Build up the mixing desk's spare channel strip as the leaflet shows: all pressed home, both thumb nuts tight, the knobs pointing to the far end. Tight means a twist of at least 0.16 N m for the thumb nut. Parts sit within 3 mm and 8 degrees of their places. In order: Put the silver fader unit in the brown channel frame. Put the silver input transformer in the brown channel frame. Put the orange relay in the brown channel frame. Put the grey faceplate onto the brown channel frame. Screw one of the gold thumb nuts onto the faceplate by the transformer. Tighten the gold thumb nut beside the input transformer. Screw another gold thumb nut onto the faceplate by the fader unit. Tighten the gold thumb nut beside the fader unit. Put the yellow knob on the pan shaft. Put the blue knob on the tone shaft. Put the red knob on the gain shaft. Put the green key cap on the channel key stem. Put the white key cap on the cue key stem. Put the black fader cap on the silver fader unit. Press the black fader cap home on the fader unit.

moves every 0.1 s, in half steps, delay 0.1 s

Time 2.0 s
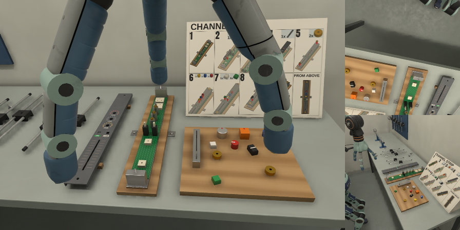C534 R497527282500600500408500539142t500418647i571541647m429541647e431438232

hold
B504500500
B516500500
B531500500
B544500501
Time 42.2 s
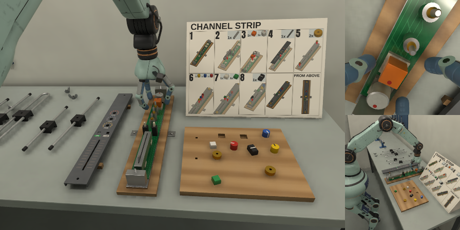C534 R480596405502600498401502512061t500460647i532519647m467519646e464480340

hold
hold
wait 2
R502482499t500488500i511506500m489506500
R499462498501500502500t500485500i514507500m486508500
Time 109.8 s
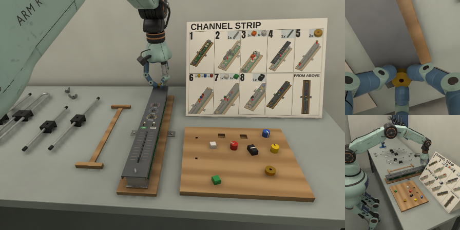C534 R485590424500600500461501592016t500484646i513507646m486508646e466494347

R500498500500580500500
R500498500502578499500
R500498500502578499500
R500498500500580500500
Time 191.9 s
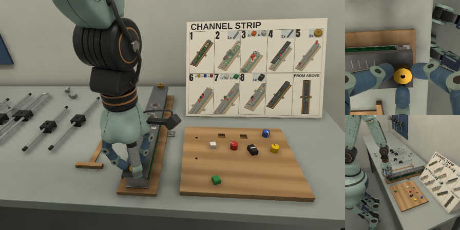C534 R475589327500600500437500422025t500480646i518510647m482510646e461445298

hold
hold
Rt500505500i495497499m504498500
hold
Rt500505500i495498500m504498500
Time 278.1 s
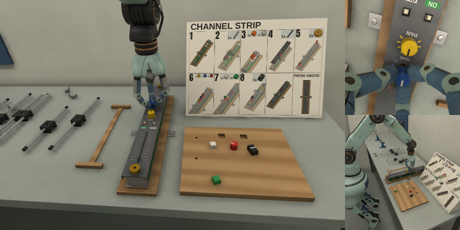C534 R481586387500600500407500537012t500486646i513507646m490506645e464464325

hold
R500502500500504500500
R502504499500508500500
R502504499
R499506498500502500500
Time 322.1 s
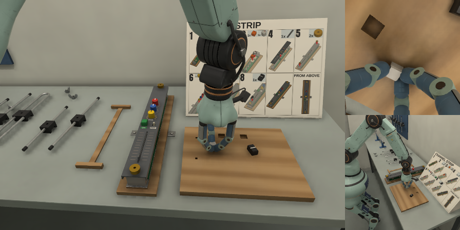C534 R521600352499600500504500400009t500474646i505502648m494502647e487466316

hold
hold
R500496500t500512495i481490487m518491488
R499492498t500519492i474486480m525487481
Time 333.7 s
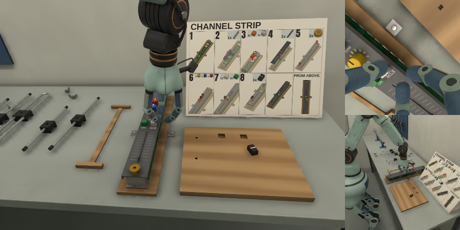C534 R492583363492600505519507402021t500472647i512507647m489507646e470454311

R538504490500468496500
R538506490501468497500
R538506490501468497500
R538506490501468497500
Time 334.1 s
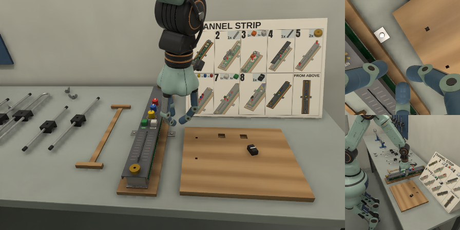C534 R500584360493600505542507410021t500472647i512507647m489507646e474456311

R539506492503466496500
R539506492503468496500
R541506491500468496500
R541506491500468496500
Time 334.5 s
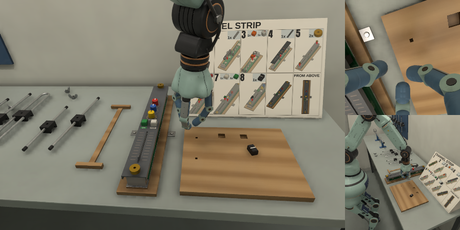C534 R508585359494600504561507421021t500472647i512507647m489507646e477457311

R541506491501466497500
R540508489501466497500
R541508491501468497500
R541506491501468497500
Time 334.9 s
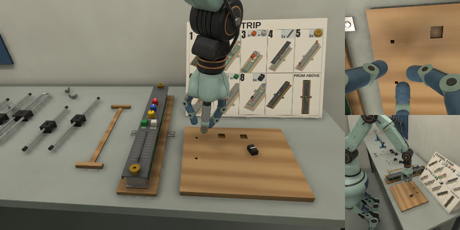C534 R518587357495600503581506442021t500472647i512507647m489507646e482460312

R538504490501468497500
R538504490500468496500
R541506491498468497500
R539506492499468498500
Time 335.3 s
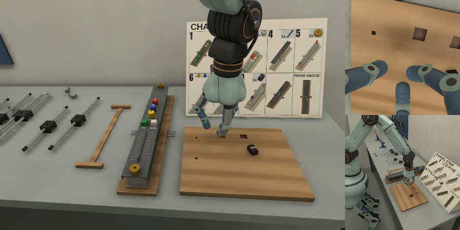C534 R526588354497600502593504463021t500472647i512507647m489507646e486462312

R539506492501466497500
R539506492501466497500
R539506492499468498500
R539506492499468498500
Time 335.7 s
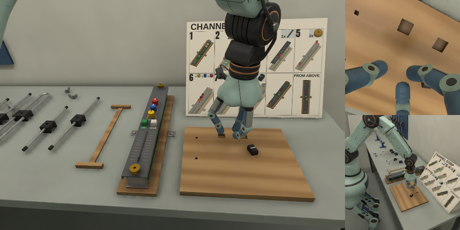C534 R534589353497600502599503484021t500472647i512507647m489507646e490464312

R540508489501466497500
R541510486501468497500
R540516489498472497500
R533522493498480497500
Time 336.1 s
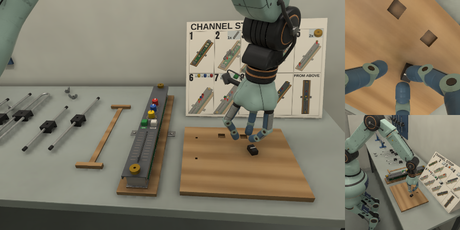C534 R544591350499600501599501511021t500472647i512507647m489507646e496469312

R524522493499486498500
R518518495499492498500
R508510498499496498500
hold
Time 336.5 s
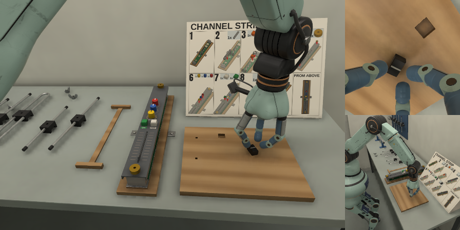C534 R549596349500600500598500521021t500472647i512507647m489507646e499472312

hold
hold
Rt500494500i497498500m503498501
hold
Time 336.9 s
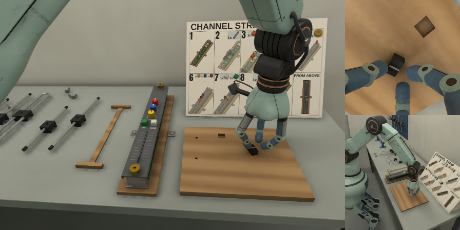C534 R549596349500600500598500521021t500470647i512507647m489507647e499472312

Rm503498500
Rt500499500
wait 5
R502504499
R504506500
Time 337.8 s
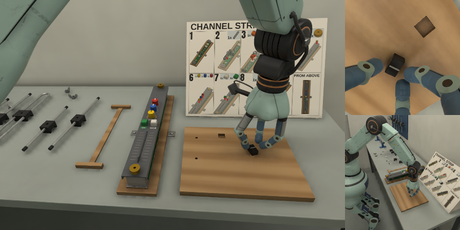C534 R548596349500600500598500521020t500466647i509505647m492505647e499472313

R504510503
R502514503
R501514502
R503510501
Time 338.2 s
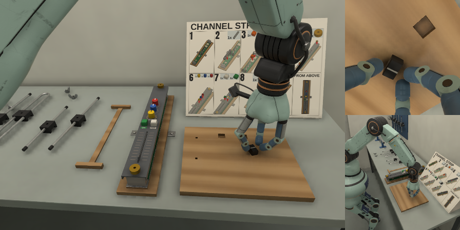C534 R549598349500600499598500521020t500466647i509505647m492505647e500474313

R502508499
R500506500
hold
hold
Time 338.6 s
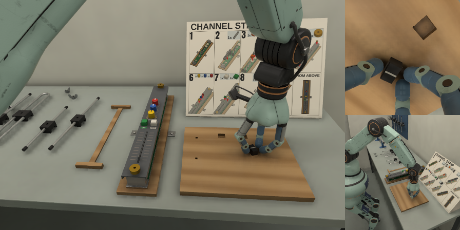C534 R549600349500600500598500521020t500466647i509505647m492505647e500475314

hold
Rt500505500i495497500m505497500
R499500498
Rt500505500
Rt500506500
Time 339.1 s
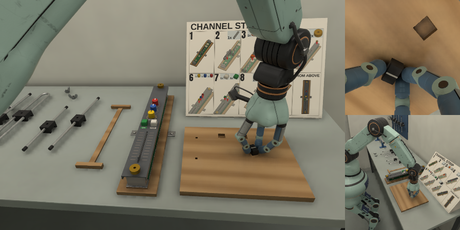C534 R549600349500600500598500521013t500471647i507503648m494503648e500475314

Rt500505500
Rt500501499i496499498m504498498
Rt500503498i492496495m508496495
Rt500507497i488494493m512493493
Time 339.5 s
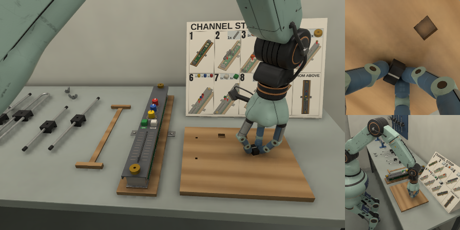C534 R549600349500600500598500521011t500473646i507503648m494503648e500475314

Rt500508497i487494492m513493492
hold
hold
R498496501t500512496i482491488m518491488
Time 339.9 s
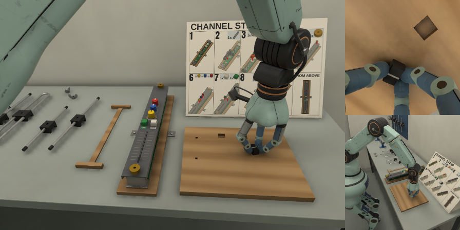C534 R549600349500600500598500521009t500474646i506502647m495502647e500475314

R498490501t500518492i475487480m525487480
R500488500t500519492i474487480
R501490497m525487480
hold
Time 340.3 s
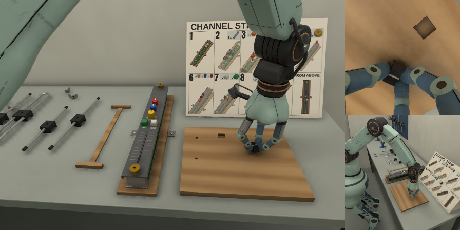C534 R549598349500600500598500521008t500475646i505502647m495502647e500473313

R500496500
hold
hold
R496486500
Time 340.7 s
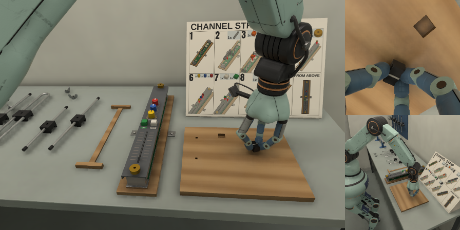C534 R549597349500600500598500521008t500475646i505502647m495502647e499473313

R487472498
R467464494500504500500
R447464488500506500500
R435470486500508500500
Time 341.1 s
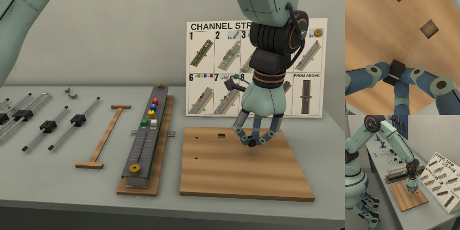C534 R544591348500600500598500519008t500475646i505502647m495502647e496469311

R432478485500510500500
R429482485499512503500
R428484486499512503500
R429484485500510500500
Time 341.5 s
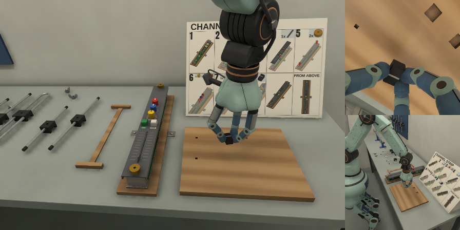C534 R527586344500600500599500511008t500475646i505502647m495502647e484458307

R429484485500510500500
R430484486499510503500
R430486486499510503500
R429486485498510501500
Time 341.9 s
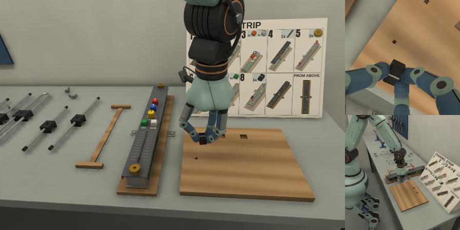C534 R514583342500600500600500504008t500475646i505502647m495502647e477453304

R427486484500510500500
R428492486501510502500
R429500487499508503500
R428504490498508501500
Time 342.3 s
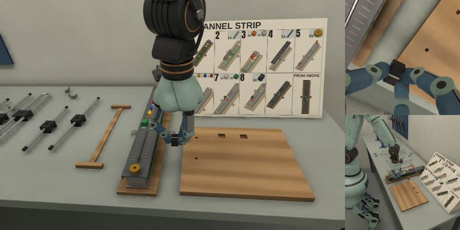C534 R496581338500600500600500496008t500475646i505502647m495502647e466447298

R430504489500508500500
R440502490501506502500
R447502491501506502500
R462500494
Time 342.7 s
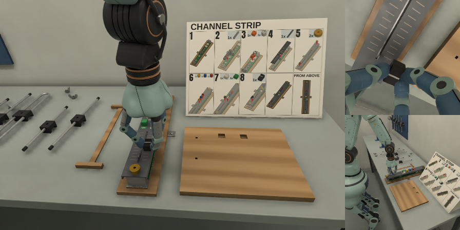C534 R482582336500600500600500491008t500475646i505502647m495502647e461445296

R476500495
R489500497
hold
hold
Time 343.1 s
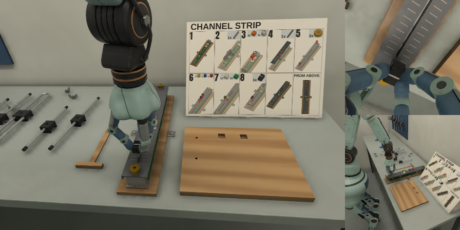C534 R479582335500600500600500490008t500475646i505502647m495502647e460444295

hold
R499504503500502500500
R499508503
R498512501500502500500
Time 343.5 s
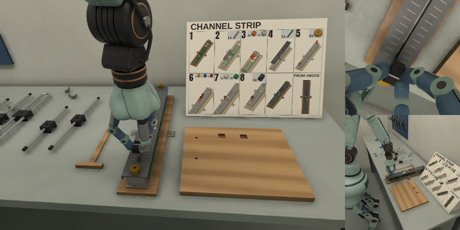C534 R479583335500600500599500489008t500475646i505502647m495502647e460444296

R498514501
R500512500
R501510502
R500508500
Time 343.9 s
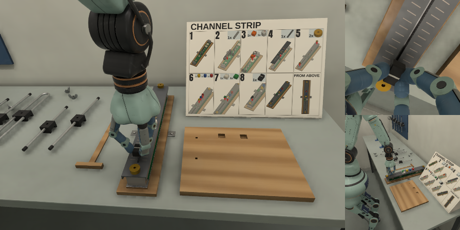C534 R479585335500600500599500489008t500475646i505502647m495502647e461446299

R500506500
R500504500
R500502500
hold
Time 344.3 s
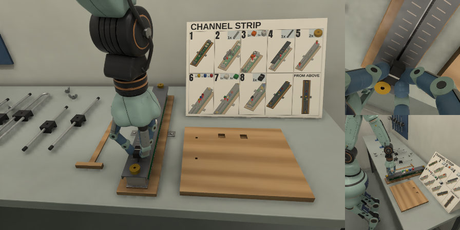C534 R479586335500600500599500489008t500475646i505502647m495502647e461446299

hold
R500502500
R499504498
hold
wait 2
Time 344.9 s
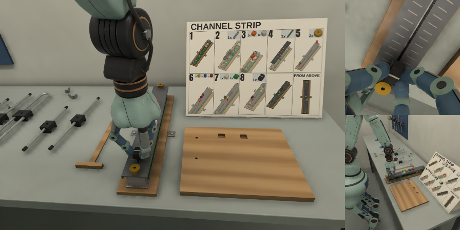C534 R479587335500600500599500489008t500475646i505502647m495502647e462446300

hold
R500502500
R500504500
R500504500
R500504500
hold
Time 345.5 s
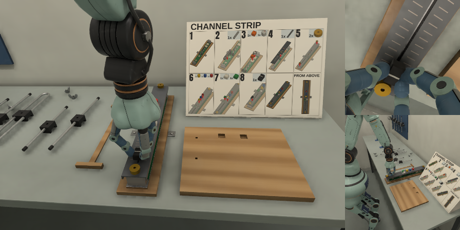C534 R479587335500600500599500489008t500475646i505502647m495502647e462447301

R500504500
hold
R500504500
hold
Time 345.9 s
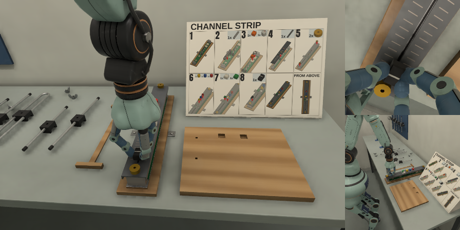C534 R479588335500600500599500489008t500475646i505502647m495502647e462447301

hold
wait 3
R501506497
hold
hold
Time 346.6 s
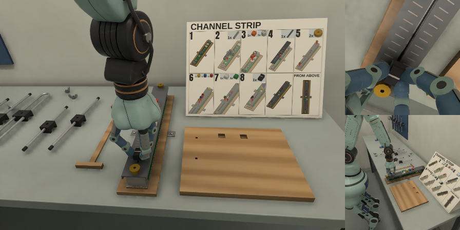C534 R479588335500600500599500489008t500475646i505502647m495502647e462447301

R501500502
R501500502
hold
hold
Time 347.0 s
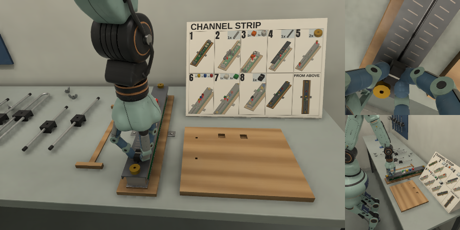C534 R479588335500600500599500489008t500475646i505502647m495502647e462447301

R498502501
hold
hold
R501502502
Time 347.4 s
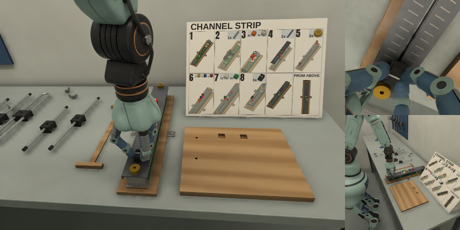C534 R479589335500600500599500489008t500475646i505502647m495502647e463447302

hold
hold
hold
R500502500
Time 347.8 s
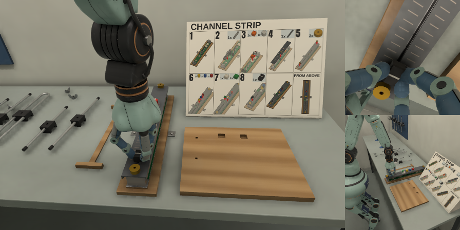C534 R479589335500600500599500489008t500475646i505502647m495502647e463447302

R500504500
R500504500
R500504500
R500504500
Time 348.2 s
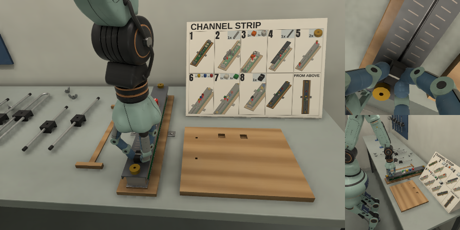C534 R479590335500600500599500489008t500475646i505502647m495502647e463448302

R500506500
hold
R500506500
hold
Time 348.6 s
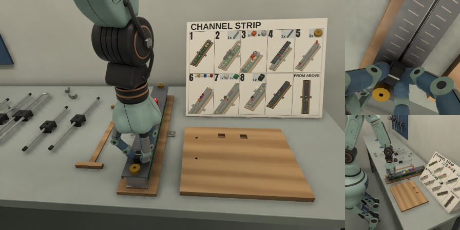C534 R479590335500600500599500489007t500475646i505502647m495502647e463448303

hold
R500506500
hold
R500508500
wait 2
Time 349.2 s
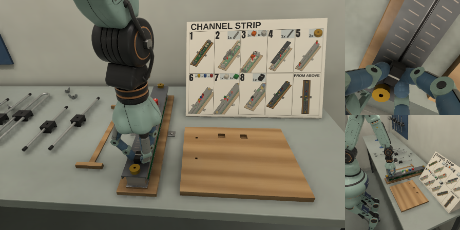C534 R479590335500600500599500489007t500475646i505502647m495502647e463448303

hold
R500506500
R500504500
R500502500
R500500500
R500498500
hold
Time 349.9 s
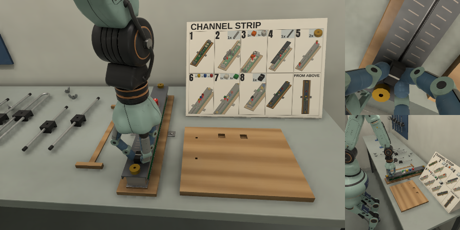C534 R479590335500600500599500489007t500475646i505502647m495502647e463448303

R500498500
hold
hold
hold
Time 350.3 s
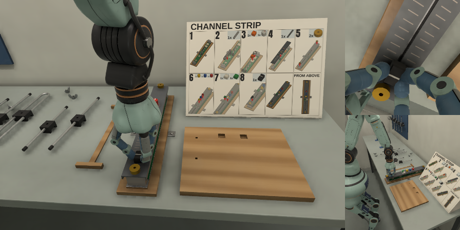C534 R479590335500600500599500489007t500475646i505502647m495502647e463448302

R499498498
R499496498
hold
R500498500
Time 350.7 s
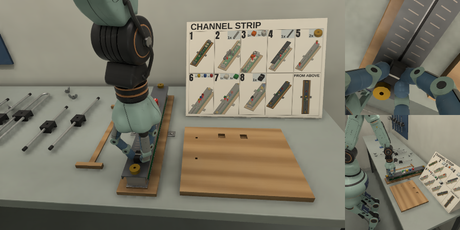C534 R479589335500600500599500489008t500475646i505502647m495502647e463447302

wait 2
R500500500
R500502500
hold
R500502500
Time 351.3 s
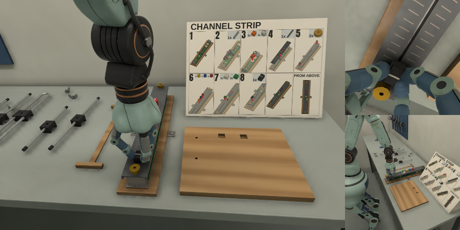C534 R479589335500600500599500489008t500475646i505502647m495502647e463448302

R498504501
R498506501
R500506500
R500506500
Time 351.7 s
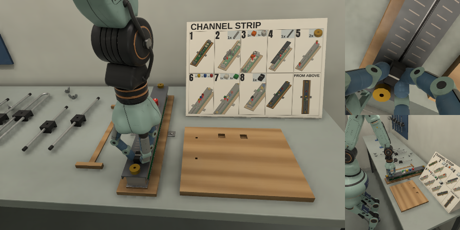C534 R479590335500600500599500489007t500475646i505502647m495502647e463448303

R500508500
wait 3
R501504502
R501502502
R501502502
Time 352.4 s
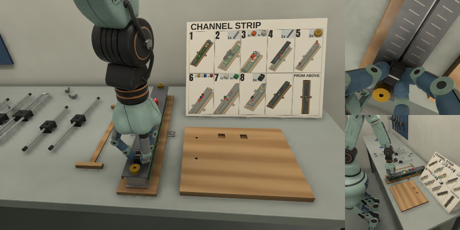C534 R479590335500600500599500489007t500475646i505502647m495502647e463448303

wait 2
Rt500489500i504504500m495504500
Rt500491499
Rt500491498i505504500
R500500500t500492500i505504500m495504500
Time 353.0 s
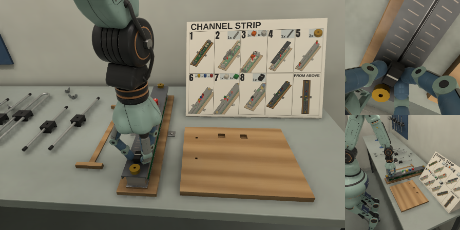C534 R479590335500600500599500489018t500468645i508504646m492504646e463448303

Rt500497501i506503500
Rt500500502i504502501m494504501
Rm497502500
hold
